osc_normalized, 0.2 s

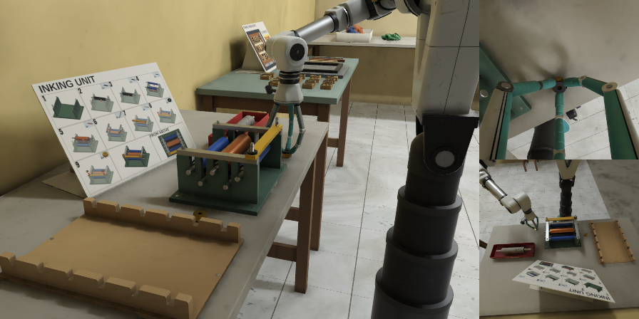R 350 -333 26, 0 0 -100, -90 -44 0, 17, tips 0 -13 199, 13 7 199, -14 9 199. Camera 179 836 457, 24 -90 -37, -97 -26 0

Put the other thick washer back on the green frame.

[0.001, 0.002, 0.007, 0.000, 0.000, 0.000, 0.97, 0.000, 0.000, 0.000, 0.006, 0.005, 0.007, 0.000, 0.000, 0.000]
